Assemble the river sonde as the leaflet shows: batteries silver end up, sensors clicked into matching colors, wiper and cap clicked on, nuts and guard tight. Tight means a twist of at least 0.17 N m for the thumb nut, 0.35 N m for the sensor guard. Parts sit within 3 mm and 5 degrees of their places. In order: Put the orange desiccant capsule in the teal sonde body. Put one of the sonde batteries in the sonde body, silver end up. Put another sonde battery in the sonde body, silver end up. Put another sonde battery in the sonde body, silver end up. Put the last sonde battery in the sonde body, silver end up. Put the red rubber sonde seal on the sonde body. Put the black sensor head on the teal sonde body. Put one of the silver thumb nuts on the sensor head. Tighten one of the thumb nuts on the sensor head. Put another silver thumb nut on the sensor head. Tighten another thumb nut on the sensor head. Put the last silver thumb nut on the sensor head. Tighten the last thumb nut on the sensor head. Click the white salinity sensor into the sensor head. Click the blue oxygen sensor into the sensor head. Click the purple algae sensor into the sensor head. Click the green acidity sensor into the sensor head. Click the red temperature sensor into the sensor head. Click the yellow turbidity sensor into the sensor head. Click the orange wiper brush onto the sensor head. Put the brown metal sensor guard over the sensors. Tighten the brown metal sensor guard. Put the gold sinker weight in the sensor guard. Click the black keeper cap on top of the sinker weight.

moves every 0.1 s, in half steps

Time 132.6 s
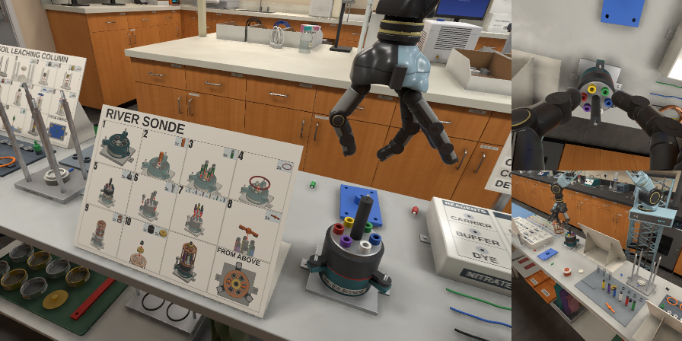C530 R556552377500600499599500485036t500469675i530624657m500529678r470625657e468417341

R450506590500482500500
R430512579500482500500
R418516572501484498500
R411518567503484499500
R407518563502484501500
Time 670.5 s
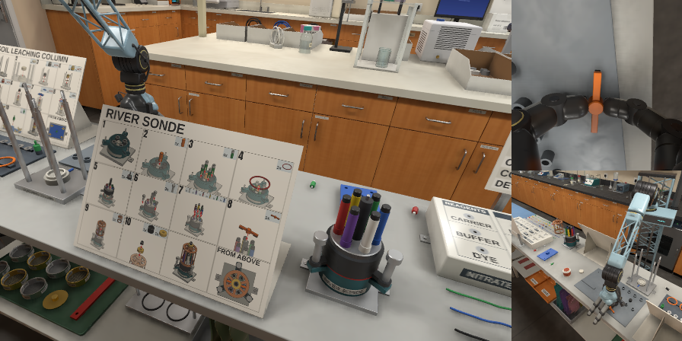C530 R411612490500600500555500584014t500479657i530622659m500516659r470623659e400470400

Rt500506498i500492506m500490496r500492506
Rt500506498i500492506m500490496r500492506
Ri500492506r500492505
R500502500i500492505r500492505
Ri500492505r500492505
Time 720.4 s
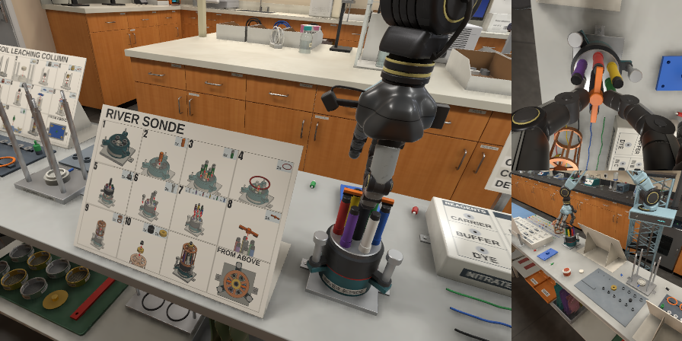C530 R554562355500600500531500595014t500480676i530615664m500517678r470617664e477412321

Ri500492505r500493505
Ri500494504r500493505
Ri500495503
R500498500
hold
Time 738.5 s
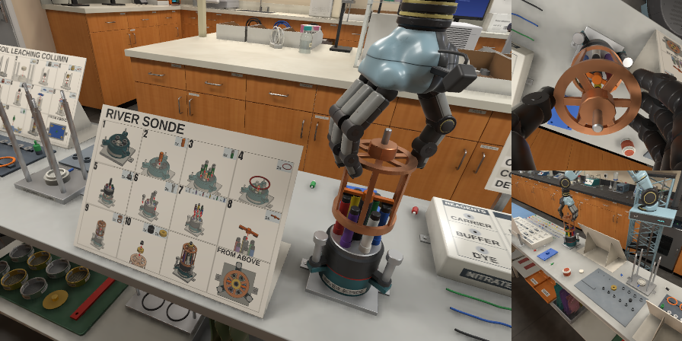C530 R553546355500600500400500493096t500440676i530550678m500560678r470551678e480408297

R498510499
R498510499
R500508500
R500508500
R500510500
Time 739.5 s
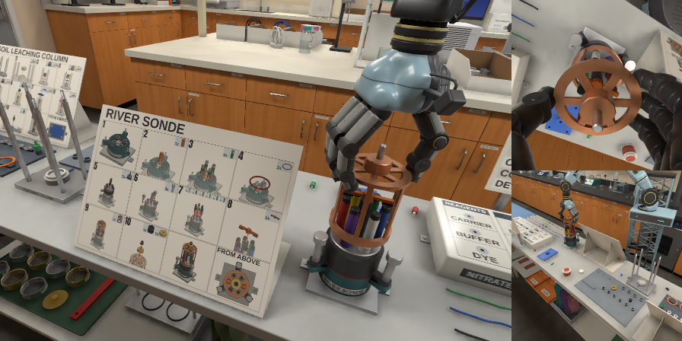C530 R553552355500600500400500493096t500440676i530550678m500560678r470551678e483410298

R500510500
R500508500
R500508500
R500510500
R500510500
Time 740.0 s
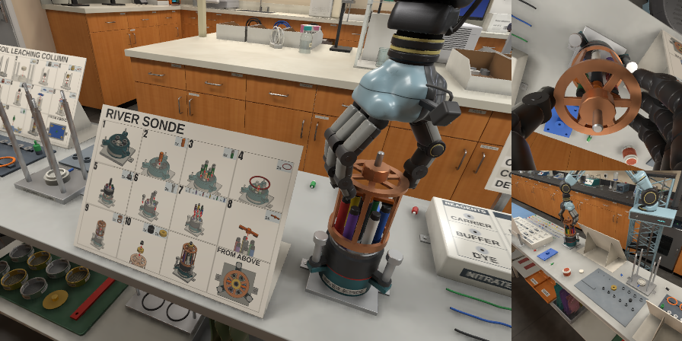C530 R553555355500600500400500493096t500440676i530550678m500560678r470551678e485412298

R500510500
R500506500
R498502499
hold
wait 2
R500500500
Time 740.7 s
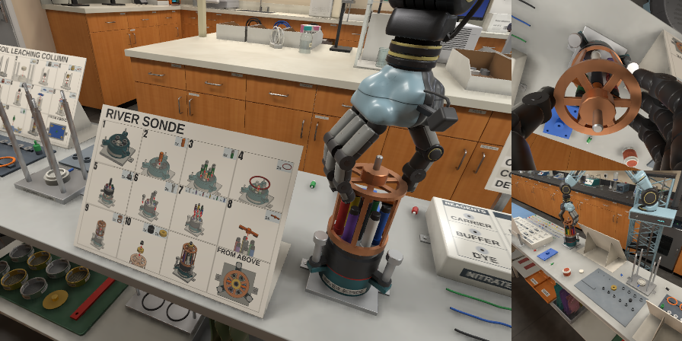C530 R553557355500600500400500493096t500440676i530550678m500559678r470551678e485412299

R501502498
R501504498
R501504498
R498504499
R498504499
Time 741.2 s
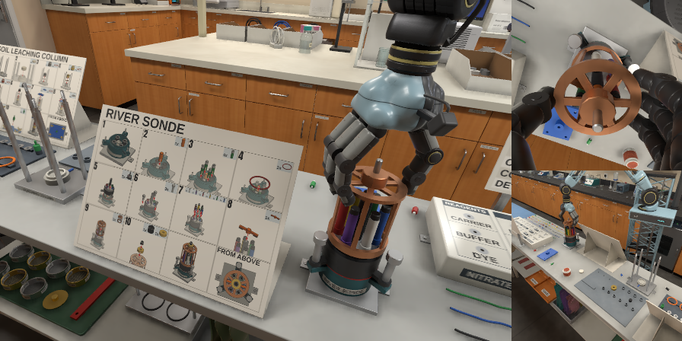C530 R553558355500600500400500493096t500440676i530550678m500559678r470551678e486413299

R500504500
R500502500
R500502500
R500502500
R500504500
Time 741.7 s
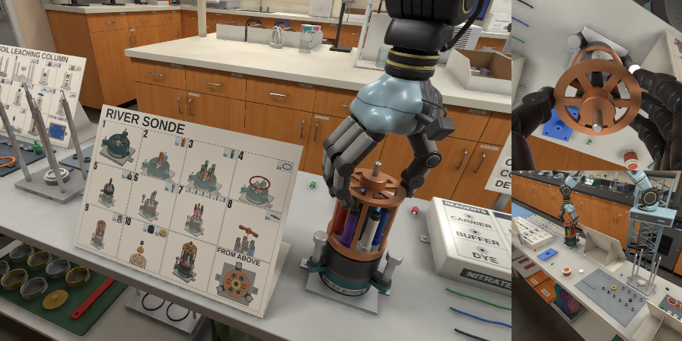C530 R553560355500600500400500493096t500440676i530550678m500559678r470551678e487414299

hold
R498506499
R500498500
hold
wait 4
R498498499500508500500t500521499i500490499m500487499r500489499
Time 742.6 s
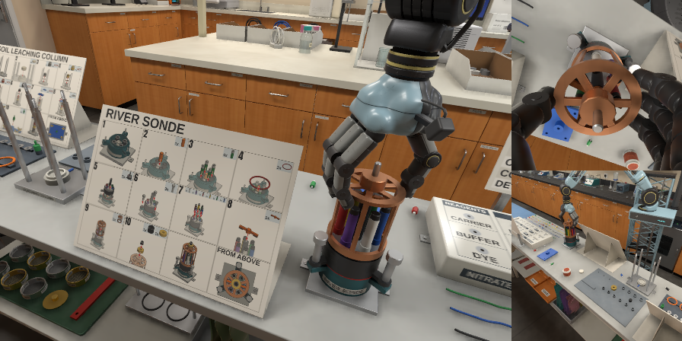C530 R553560355500600500400500493096t500440676i530550678m500559678r470551678e487414299

R498500499500530500500t500519499i500491499m500488499r500490499
R500500500500550500500t500517500i500492500m500489500
R500500500500558500500t500516500m500490500r500491500
R500500500500558500500t500515500i500493500r500492500
R500500500500558500500t500514500
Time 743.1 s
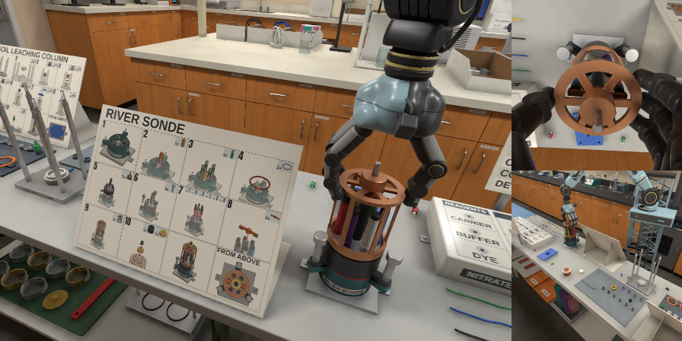C530 R553560355500600500408500538096t500440676i530550678m500560678r470551678e484413304

R500500500500558500500m500491500
R500500500500556500500
R500500500500556500500t500513500
R500500500499558502500
R500500500499558502500
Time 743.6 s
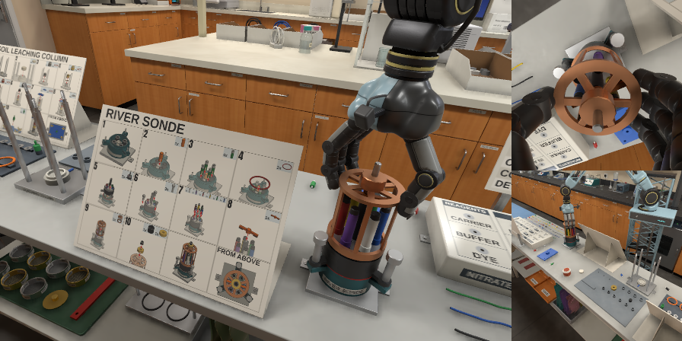C530 R553560355500600500440500580097t500440676i530550678m500560678r470551678e481412310

R500500500500558500500i500493499
R500500500500556500500
R502500501500556500500
R502500501500558500500
R502498501500558500500
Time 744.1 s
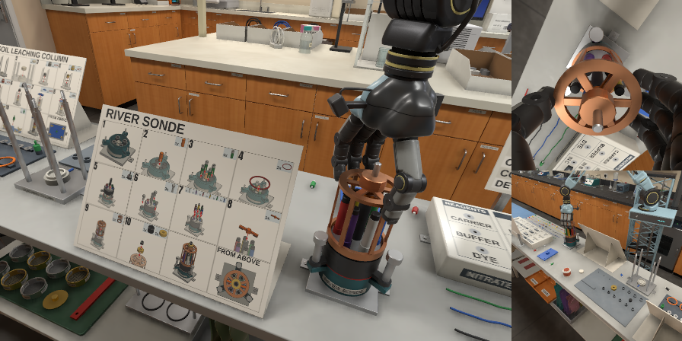C530 R553560355500600500488500599097t500440676i530550678m500560678r470551678e478411316

R502500501500558500500
R503500499500556500500
R503498499500556500500
R503500499500558500500
R503500499500558500500
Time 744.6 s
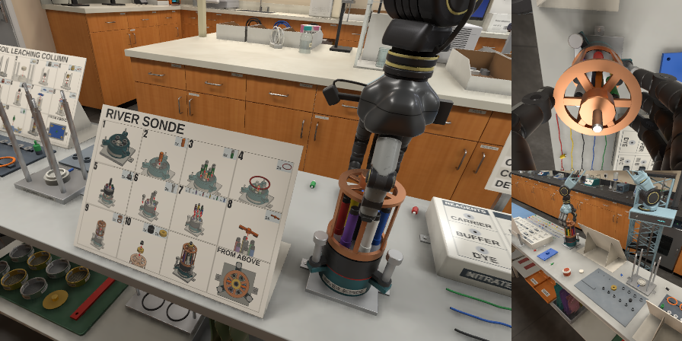C530 R553560355500600500535501594097t500440676i530550678m500560677r470550678e475412323

R503500499501558498500
R503500499501558498500
R503498499500556500500
R503500499500556500500
R503500499500558500500
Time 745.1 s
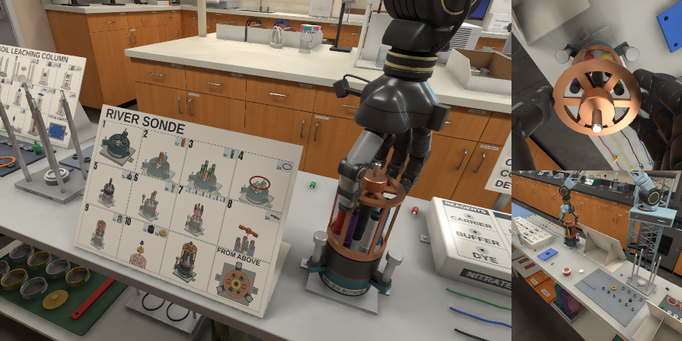C530 R554560355500600500581500559097t500439676i530550678m500559677r470550678e472413329

R501500498500558500500i500494500r500494499
R503500497500558500500
R502500496501556498500
R502500496501556498500
R502500496500558500500
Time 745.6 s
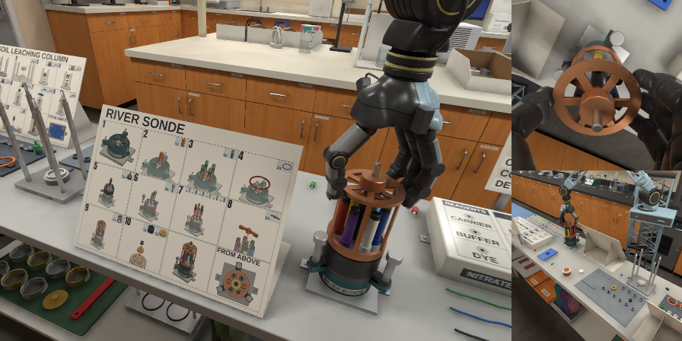C530 R554560355500600500599500511097t500439676i530550678m500559677r470550678e469414335

R501500498500558500500
R501500498498558499500
R502500496498548499500
R502500496500526500500
R502500496501508498500
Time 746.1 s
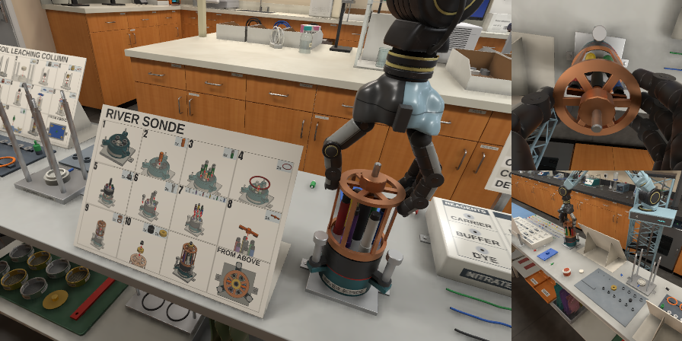C530 R554560355499600500596501472097t500439676i530549678m500559677r470550678e467416340

hold
hold
R502500496498508499500i500495500m500492501r500495500
R502500496498530499500t500513500m500493501
R501500498500548500500t500512500i500496500r500496500
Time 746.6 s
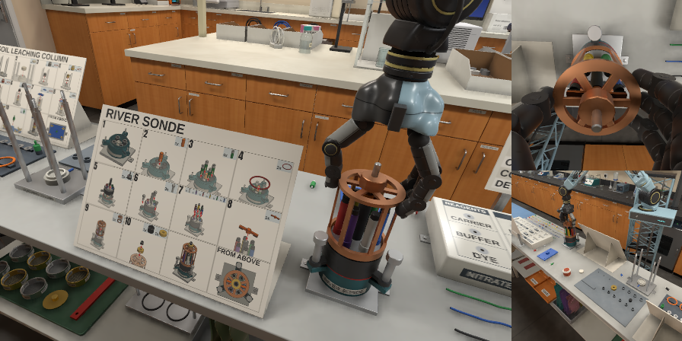C530 R554560355500600500591500459097t500439676i530550678m500559678r470550678e466416342

R502500496500556500500
R502500496500556500500
R501500498498558499500
R501500498498558499500t500512500m500494500
R501500498500558500500
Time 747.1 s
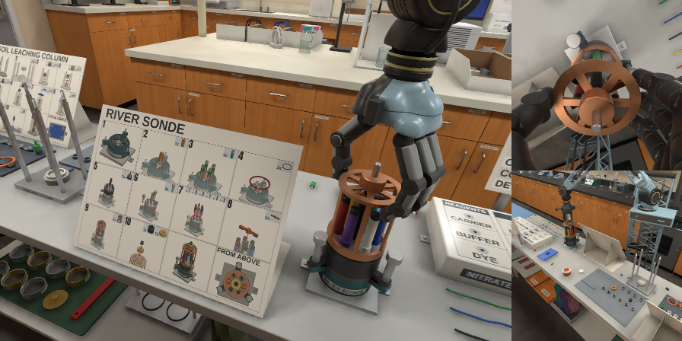C530 R554560355500600500558500418097t500439676i530549678m500559678r470550678e463419348

R500500496500558500500
R499500497500556500500
R501500498498556499500
R499500497500558500500
R499500497500558500500
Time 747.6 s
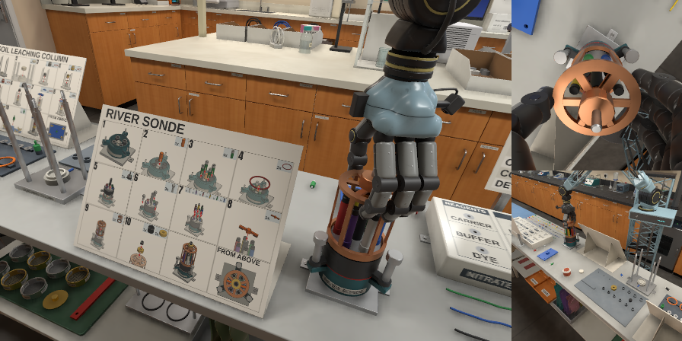C530 R554560355500600500514500401097t500439676i530549678m500559678r470550678e460422354

R499500497500558500500
R501500498500556500500
R499500497500556500500
R499500497499558502500
R501500498499558502500
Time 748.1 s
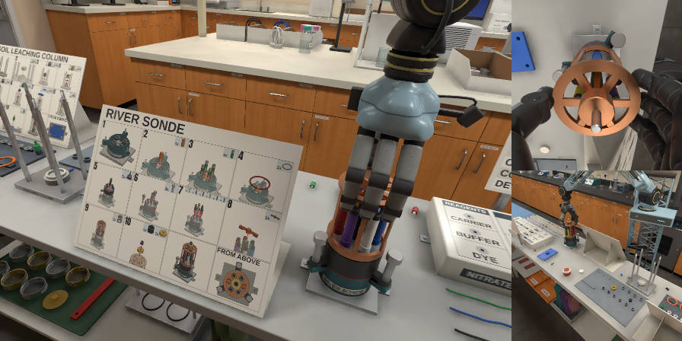C530 R554560355500600500462500407097t500439676i530549678m500559678r470550678e457426360

R501500498500558500500
R499500497498556499500
R499500497500556500500
R500500500500558500500
R501500498500558500500
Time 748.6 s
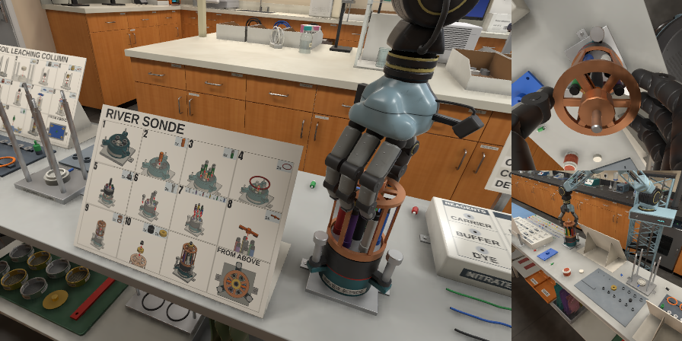C530 R553560355500600500417501444097t500439676i530549678m500559678r470550678e455431366

R500500500500550500500
R500500500500528500500
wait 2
R501502498t500510500i500497499
Rt500504500i500498500m500497500r500498500
Rt500499500i500500501m500500501r500501500
Ri500501500m500501500
Rt500499500r500501500
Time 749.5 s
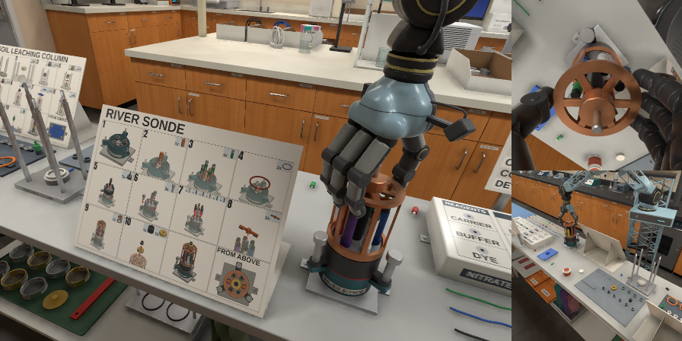C530 R553560355500600500409501459099t500438675i530551679m500561678r470552678e454434369

Rt500499500i500501500m500501500r500501500
Rt500498500i500502500m500502500r500502500
Rt500494500i500507500m500505500r500507500
Rt500492500i500513500m500508500r500513500
Rt500491500i500516500m500510500r500514500
Rt500491500i500514500m500509500r500513500
Rt500495500m500505500
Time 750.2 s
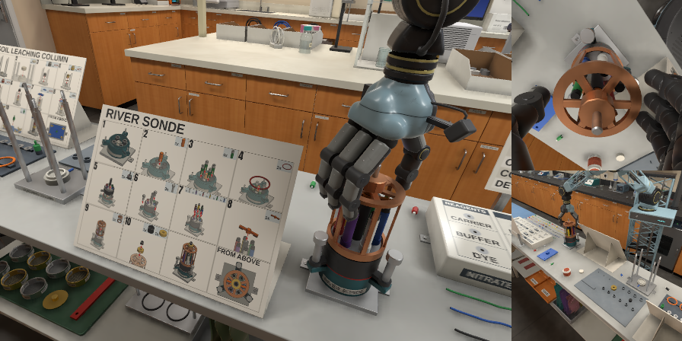C530 R554560354500600500409500459121t500428676i530568679m500573678r470568679e454434369

Rt500498500m500501500
Rm500499500
Rm500498500
R498500499500474500500m500498500
R498500499500436500500
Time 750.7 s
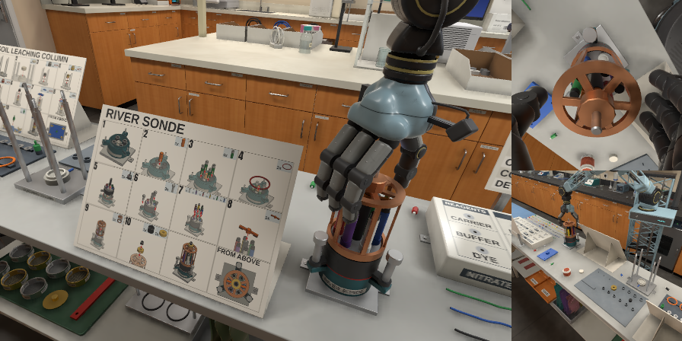C530 R553561354500600500415500447123t500426676i530571679m500572678r470572679e454433368

R500498500500414500500
R500498500500408500500
R500500500500406500500
R500498500500404500500
R500498500500404500500
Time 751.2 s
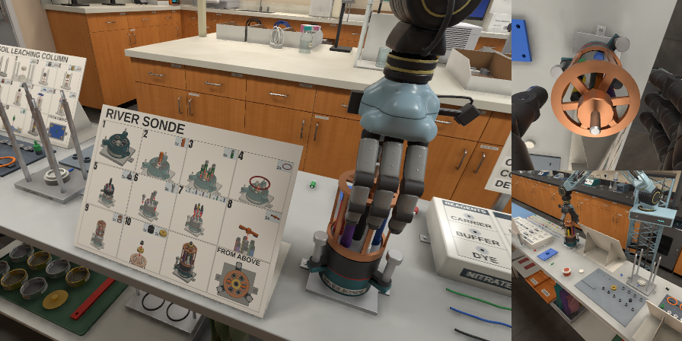C530 R554560354500600500485500401123t500426676i530571679m500572678r470572679e459425358

R499498502500404500500
R497500501500404500500
R500500500500404500500e517480464
R500498500500404500500e517482464
R500498500500402500500
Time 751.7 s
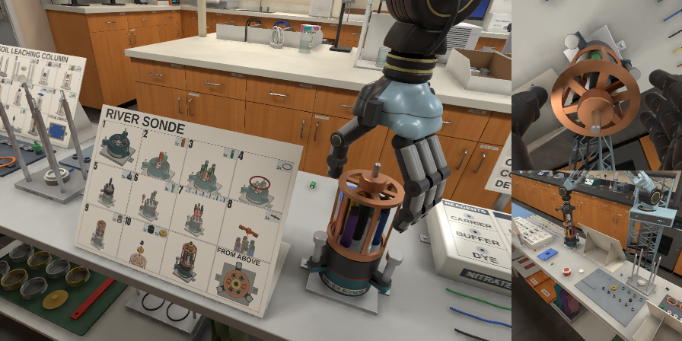C530 R554560355500600500567500426123t500426676i530571679m500572678r470572679e463419348

R498500499500400500500
R501500498500400500500
R500500500499400502500
R500498500499398502500
R500498500502398501500
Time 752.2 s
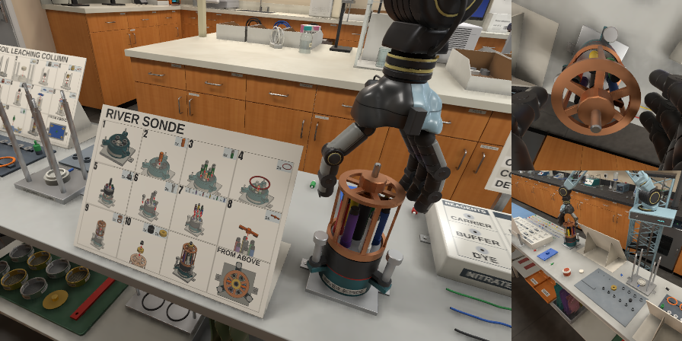C530 R554560355500600499600500510123t500426676i530571679m500572678r470572679e469415337

R501500498502398501500
R501500498500400500500
R500500500500400500500
R497500501500398500500
R500500500500398500500
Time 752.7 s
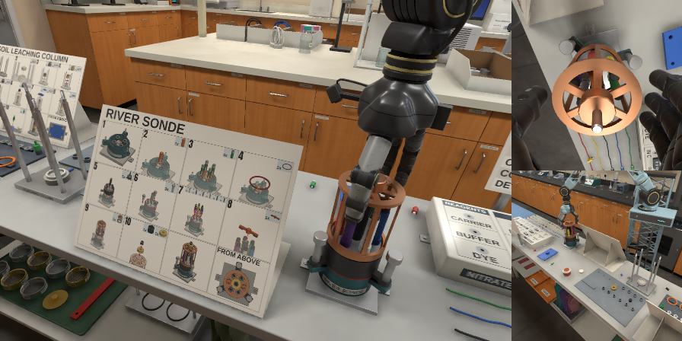C530 R554561355501600499551500586123t500426676i530571679m500572678r470572679e474412325

R500500500500400500500
R500498500499400502500
R498498499499398502500
R501500498502398501500
R501500498502400501500
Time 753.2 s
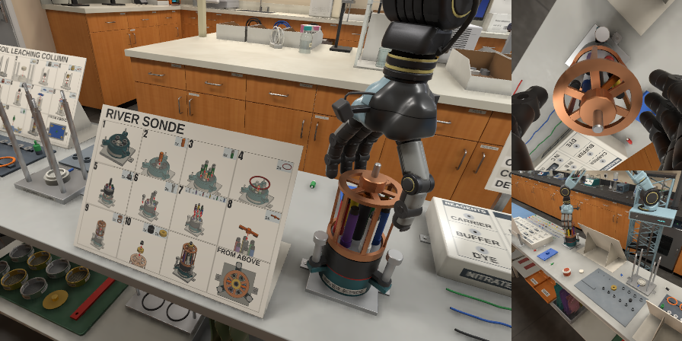C530 R554560355500600500461500592123t500426676i530571679m500572678r470572679e480412314

R500500500500400500500
R499500502500398500500
R498500499500398500500
R501500498500400500500
R500500500500400500500
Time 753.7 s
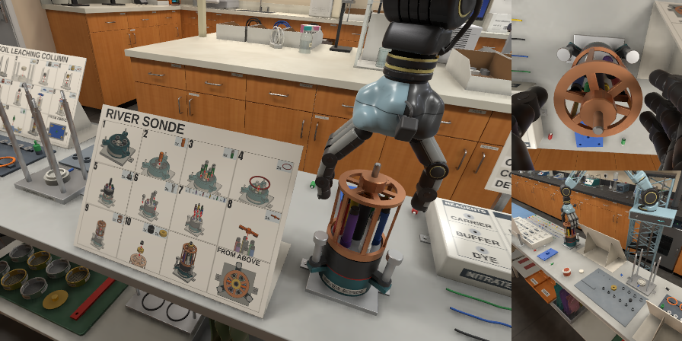C530 R554560355501600500403501524123t500426676i530571679m500572678r470572679e485413303

R499500502502398501500
R498500499502398501500
R501500498500418500500
R500500500500458500500
hold
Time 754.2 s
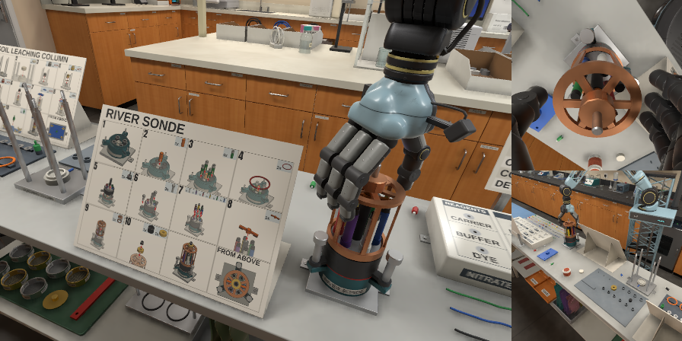C530 R553560355500600500409500459123t500426676i530571679m500572678r470572679e490416293

R498500499500500500500
hold
R500500500t500503500i500498499m500497500r500498499
Rt500505500i500497499m500495500r500496499
Ri500496500m500495500r500496500
Ri500495500m500495500r500494500
Rt500502500i500494500m500495500r500494500
